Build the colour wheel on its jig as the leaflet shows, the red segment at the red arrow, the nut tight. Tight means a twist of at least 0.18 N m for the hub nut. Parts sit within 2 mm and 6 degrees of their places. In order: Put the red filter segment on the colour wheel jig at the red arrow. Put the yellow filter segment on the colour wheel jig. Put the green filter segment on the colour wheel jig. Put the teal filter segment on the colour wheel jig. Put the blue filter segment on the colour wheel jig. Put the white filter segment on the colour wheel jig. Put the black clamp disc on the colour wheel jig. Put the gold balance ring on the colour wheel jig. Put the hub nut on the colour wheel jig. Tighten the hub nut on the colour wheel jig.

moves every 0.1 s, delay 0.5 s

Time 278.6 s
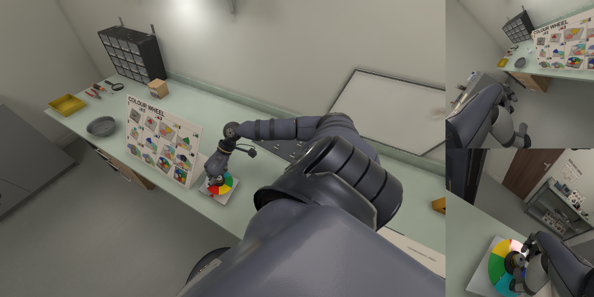C552 R495660332500600500438500422020t517522606i517571608m506543574r490540566l479539560e580588335 L379593274500600500537500407031t516485607i516421608m506456574r490460566l479461559e377567175 E455552

Rt500501499i501498499
Rt500506498i501494497m500500497r500500497l500500498
Rt501510496i502491495l501500497
R500500500500501500500m500500497r500500497
R501500500500517500500t501511496i502488495m500500497r500500497l501501497
R501500501500538499500m500500497r500500497
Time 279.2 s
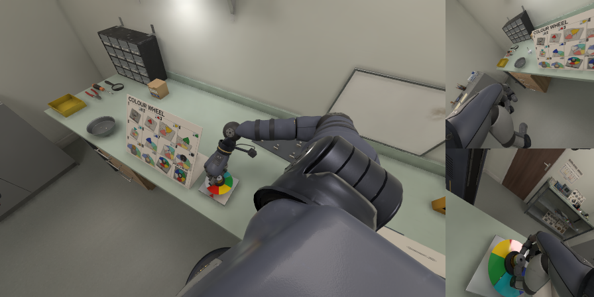C552 R495660332500600500438500422012t517526607i517564608m506543574r490540566l479539560e580588335 L379593274500600500537500407031t516485607i516421608m506456574r490460566l479461559e377567175 E455552

R501501500500547499500m500500497l500500498e525477491
R501501500500545500500m500500497r500500497l500500498e522487487
R500501499500541501500e520505478
R499501499500540501500m500500497r500501497l500501498e520529461
R499501499500543500500e517550443
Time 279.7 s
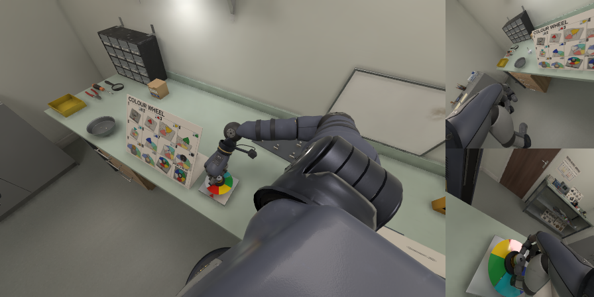C552 R495660332500600500430500428011t517528606i518564608m506544571r490540562l479540556e582586335 L379593274500600500537500407031t516485607i516421608m506456574r490460566l479461559e377567175 E455552

R500501499500547500500m500500497l500501498
R500501499501551500500m500501498r499501499
R500501499500554499500e476567419
R500501500500558499500
R500501500500560499500m500501499r500501499e439557426
